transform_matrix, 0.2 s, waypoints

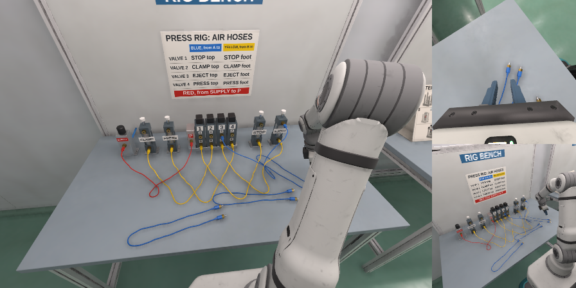R 440 -317 893, -20 -36 -91, -88 48 0, 28. Base. Head -6 40. Camera 8 141 1431, 76 -8 -64, -10 -99 0
matrix: -0.436 -0.878 -0.197 0.440 -0.799 0.478 -0.365 -0.317 0.415 -0.001 -0.910 0.893; gripper: 0.028
base: 0.000 0.000 0.000
head: -0.103 0.697

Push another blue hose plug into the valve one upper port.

matrix: -0.600 -0.748 -0.284 0.417 -0.677 0.664 -0.317 -0.340 0.425 0.002 -0.905 0.848
base: 0.000 0.000 0.001
head: -0.089 0.706
